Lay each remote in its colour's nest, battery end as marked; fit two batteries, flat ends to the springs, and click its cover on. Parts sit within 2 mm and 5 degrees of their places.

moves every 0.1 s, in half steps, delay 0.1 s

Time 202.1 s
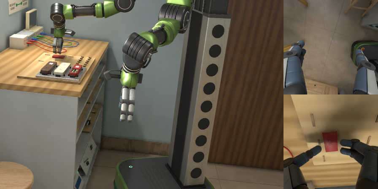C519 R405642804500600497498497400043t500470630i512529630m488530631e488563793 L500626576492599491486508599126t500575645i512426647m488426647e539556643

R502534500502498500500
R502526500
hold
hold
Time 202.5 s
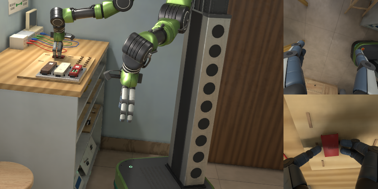C519 R405647803500600498499498400043t500470629i512529630m488530631e486562793 L500626575492599491486508599126t500575645i512426647m488426647e539556643

R502502502
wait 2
Rt500504500i500496500m500496500
Ri500495500m500495500
Rt500505500i500495500m500495500
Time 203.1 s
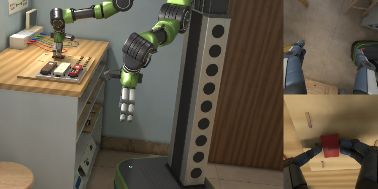C519 R405647804500600498499498400037t500473629i512527630m488527631e486562793 L500626576492599491486508599126t500575645i512426647m488426647e539556643

Rt500501500i500499500m500499500
Rt500501500
hold
Rt500502499i500498499m500498499
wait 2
R502488502
R504476499
R509462483498490502500
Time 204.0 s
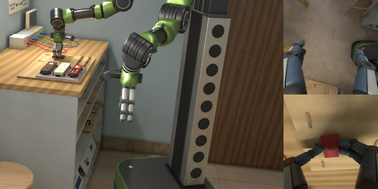C519 R405646804500600498499498400035t500474629i512526630m488526630e487562793 L500626576492599491486508599126t500575645i512426647m488426647e539556643

R516454462498478500500
R529454432500462500500
R539460407500448500500
R548470390500438500500
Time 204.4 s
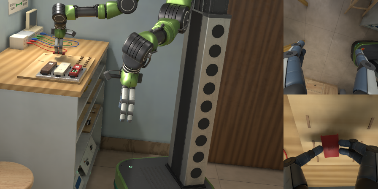C519 R408638795500600497514497401035t500474629i512526630m488526630e496566791 L500626576492599490486508599126t500575645i512426647m488426647e539556643

R549476384500434500500
R550480382500434500500
R550484382498434500500
R550488382498434500500
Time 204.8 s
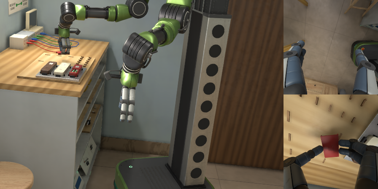C519 R417634775501600499552498414035t500474629i512526630m488526630e508569789 L500626575492599491486508599126t500575645i512426647m488426647e539556643

R552490383498434498500
R550492380498434500500
R550494380498434500500
R550496380498434500500
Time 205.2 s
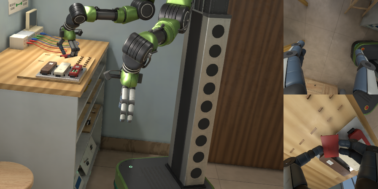C519 R426632753502600499581498442035t500474629i512526630m488526630e513570788 L500626575492599491486508599126t500575645i512426647m488426647e539556643

R550498382498434500500
R549502386498436500500
R545510396498440500500
R533520424498456500500
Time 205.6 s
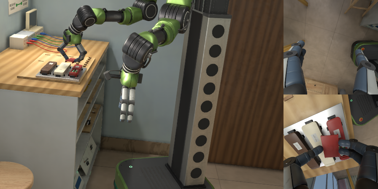C519 R435633730502600501599498483035t500474629i512526630m488526630e515570785 L500626575492599491486508599126t500575645i512426647m488426647e539556643

R519528457498474500500
R509524483
hold
hold
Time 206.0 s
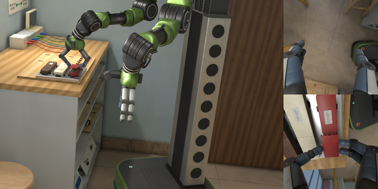C519 R438637724502600501600498494035t500474629i512526630m488526630e515569784 L500626575492599491486508599126t500575645i512426647m488426647e539556643

hold
hold
R502504502
R503510505498500502500
hold
